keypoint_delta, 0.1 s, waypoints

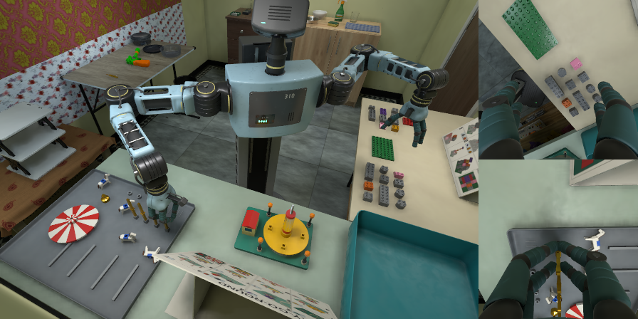R -227 687 462, 0 100 -1, -38 -1 -92, 0, tips 19 -6 130, 19 6 130, -19 9 131, -19 -9 131. L 640 597 784, -1 100 -1, 54 0 -84, 112, tips 19 66 131, 19 -66 131, -19 -66 131, -19 66 131. Base. Camera 1575, 0 69 73, 100 -1 0

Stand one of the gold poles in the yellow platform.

R500500500501500503497500495t500507497i500488494m500485493r500515493 L501501500t500500500r500500500 B500500500
